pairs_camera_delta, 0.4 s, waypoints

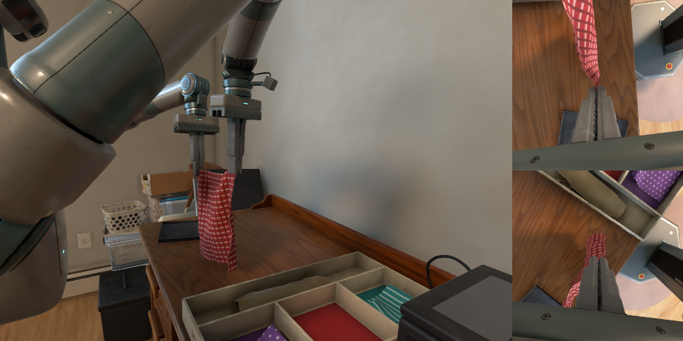R -50 -4 700, -4 99 12, -62 7 -78, 2. L -171 4 875, 5 100 -7, -85 1 -53, 2. Base. Camera 423, 2 -98 -18

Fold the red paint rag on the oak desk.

R: position x=-12 y=+18 z=-15 rotation rx=-2.0 ry=+14.2 rz=+5.5 grip=-2 | L: position x=-9 y=-14 z=-7 rotation rx=+7.8 ry=+0.1 rz=+8.4 grip=-2 | base forward=+0 left=+0 turn_left=+0.0
